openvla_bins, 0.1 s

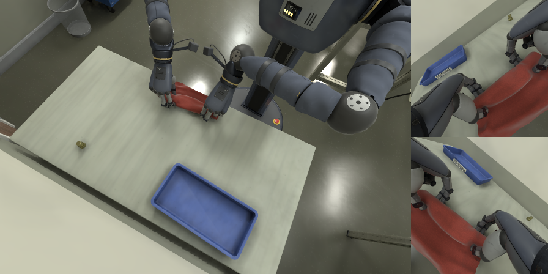R -125 -144 734, 7 39 92, -20 91 -37, 30, tips 16 23 124, 24 67 125, 6 69 126, -10 43 56, -22 42 51. L 13 -95 721, -16 32 94, 49 -80 35, 29, tips 16 -25 124, 23 -70 126, 6 -67 125, -10 -43 56, -22 -42 51. Camera 1536, 5 -36 -93

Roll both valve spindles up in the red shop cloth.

128 128 126 128 128 128 32 127 127 129 128 128 128 128 129 129 128 128 128 128 128 128 128 128 126 128 128 128 18 128 128 128 128 128 128 128 128 128 128 128 128 128 128 128
